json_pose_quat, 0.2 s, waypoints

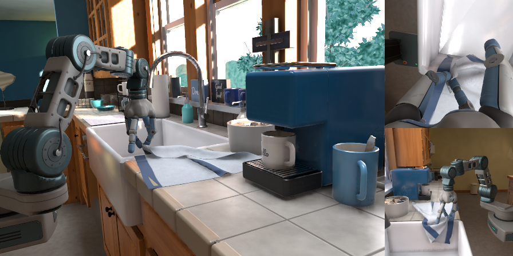R 482 138 47, 1 0 -100, 81 -59 1, 0, tips 0 -7 159, 107 0 151, 0 12 159, -107 0 151. Camera 174 -940 285, 42 89 -17, 90 -43 -5
{"arm": {"position": [0.482, 0.138, 0.047], "rotation": [0.003, 0.891, 0.454, 0.003], "gripper": 0.000, "thumb": [0.000, -0.007, 0.159], "index": [0.107, 0.000, 0.151], "middle": [0.000, 0.012, 0.159], "ring": [-0.107, 0.000, 0.151]}}

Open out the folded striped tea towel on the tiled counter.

{"arm": {"position": [0.474, 0.138, 0.035], "rotation": [0.000, 0.891, 0.454, 0.001], "thumb": [0.000, 0.000, 0.155], "index": [0.107, 0.000, 0.150], "middle": [0.000, 0.001, 0.154]}}
